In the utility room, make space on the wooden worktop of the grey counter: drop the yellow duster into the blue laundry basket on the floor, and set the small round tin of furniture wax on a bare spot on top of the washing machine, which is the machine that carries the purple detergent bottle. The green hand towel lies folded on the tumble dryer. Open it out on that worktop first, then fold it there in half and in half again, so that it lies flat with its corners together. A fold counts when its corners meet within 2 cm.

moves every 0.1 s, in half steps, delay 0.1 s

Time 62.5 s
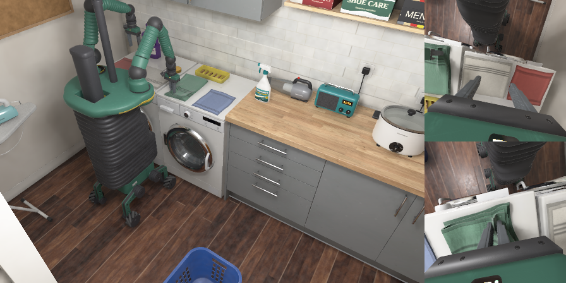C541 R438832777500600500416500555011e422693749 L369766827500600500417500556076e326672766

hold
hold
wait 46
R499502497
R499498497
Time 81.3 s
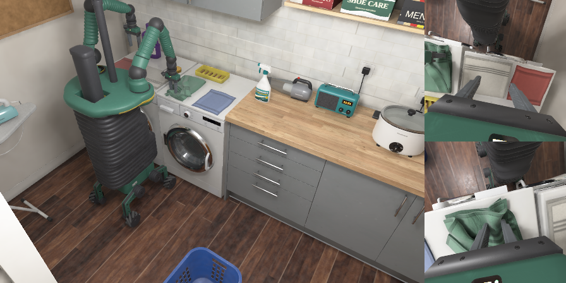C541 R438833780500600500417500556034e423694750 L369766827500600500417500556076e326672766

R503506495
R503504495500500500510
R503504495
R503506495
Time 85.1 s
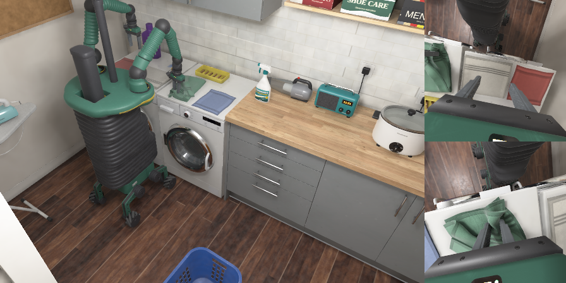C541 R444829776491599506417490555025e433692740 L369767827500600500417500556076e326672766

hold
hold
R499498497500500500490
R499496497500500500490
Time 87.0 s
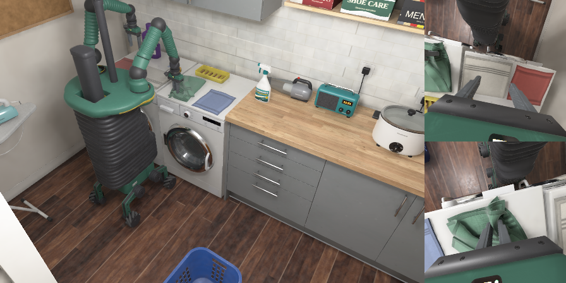C541 R444832776502600498417502556016e424693748 L369766827500600500417500556076e326672766

R498508499497500493506
R497504501
R494504501500498500509
R492504505
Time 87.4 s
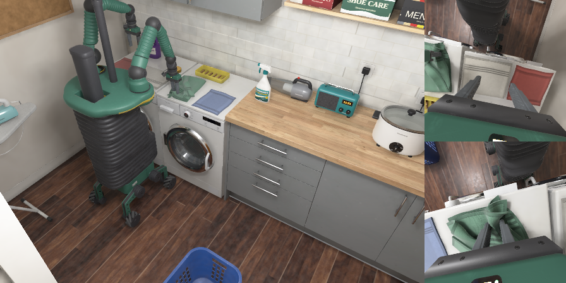C541 R443833776508600495417510556024e418694752 L369766827500600500417500556076e326672766

R490504505500500500513
R488504504
R489504503500500500510
R491504504
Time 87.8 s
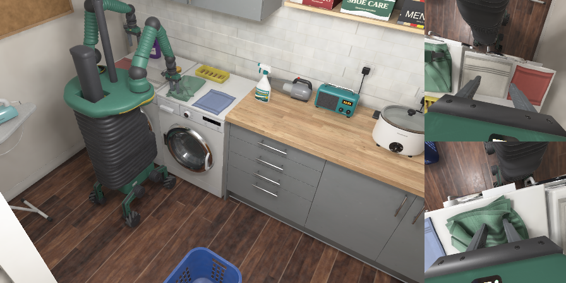C541 R442833777508600495417510555041e417694753 L369766827500600500417500556076e326672766

R490506505
R491506504
hold
hold
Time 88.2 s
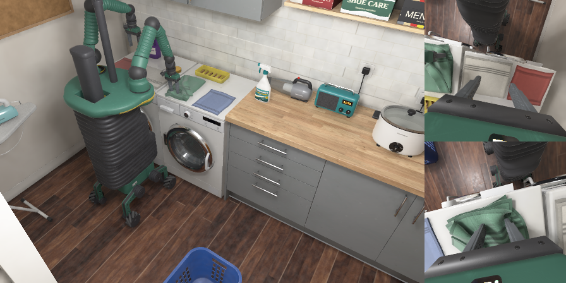C541 R441833778508600495417510555050e416694753 L369766826500600500417500556076e326672766

hold
R497502498497500498500
R497500498494500494493
R496502500495498492500
R492502502494498494490
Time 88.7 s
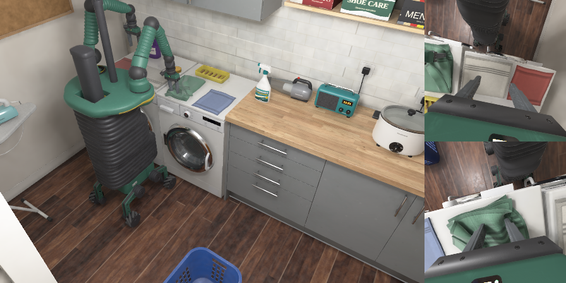C541 R440832778510599494418512555048e414694754 L369766827500600500417500556076e326672766

R492502502496500495500
R492502502496500495490
R492502502496500495500
R493502500495500492493
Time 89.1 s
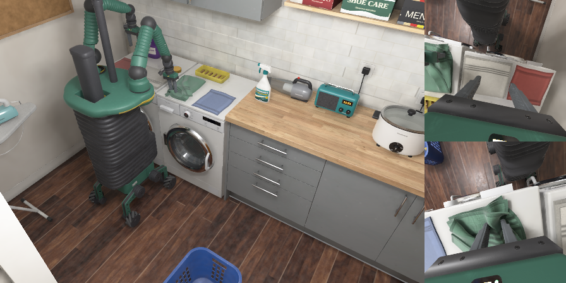C541 R439832779514599491418516555027e410695756 L369766827500600500417500556076e326672766

R492502502495500492500
R492502502496500495490
R491502504498500496490
R492500502498500499491
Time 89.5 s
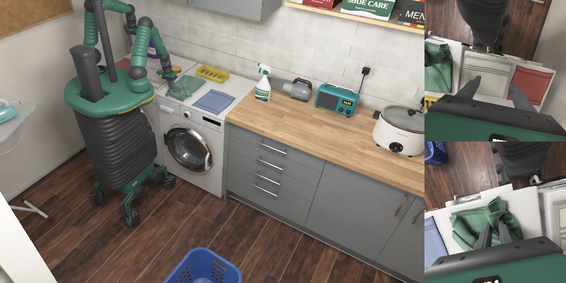C541 R437832780518598488419521554018e405696758 L369766827500600500417500556076e326672766

R492498502500500500491
R492498502500500500492
R493496500500498500492
R496496500499498502492
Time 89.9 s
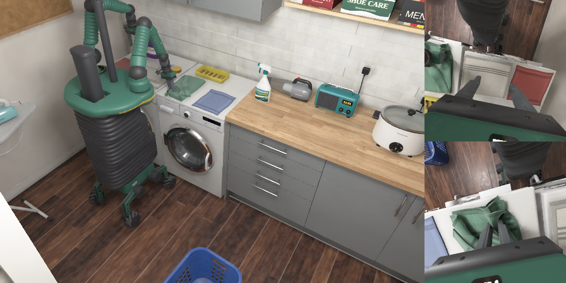C541 R436832781519597488419522554016e403696759 L369767827500600500417500556076e326672766

hold
hold
hold
R499498497502500501500 L506504494501514498460
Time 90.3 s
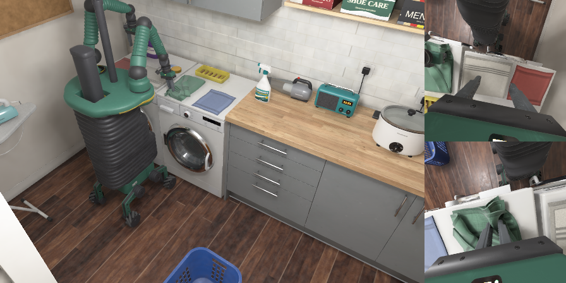C541 R436832781518597488419522554016e403696759 L369766827500600500417500556076e326672766

R499498497502500504500 L514512492501530494460
R499498497504500505500 L518516490501536494460
R502496497504500505500 L521516489501536494460
R502496497502500504500 L519514488503536492460
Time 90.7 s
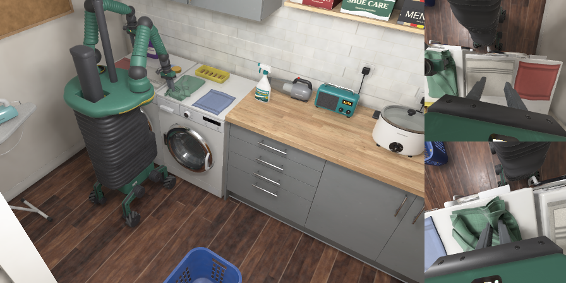C541 R436832781517598489418520554016e405695758 L372769826503600500428502570042e326672766

R501498498502500504500 L518514490503536492472
R499498497504500505500 L518514490503536492500
R499496497504500505500 L519514488501536494500
R501496498503500507500 L518514490501536494500
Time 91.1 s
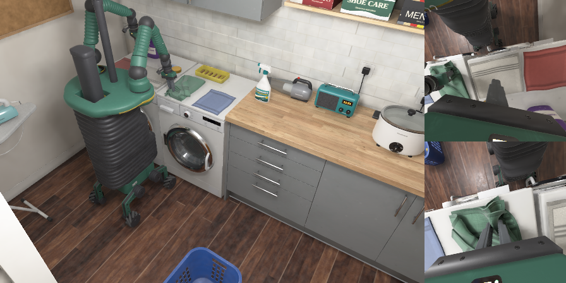C541 R436831781514599491418516555016e408694756 L376773824508600500450504586000e327672767

L518514490501536494500
R502498497502500504500 L519514488503536492500
R499498497504500505500 L517514487501534491500
R499496497504500505500 L516514489501534494500
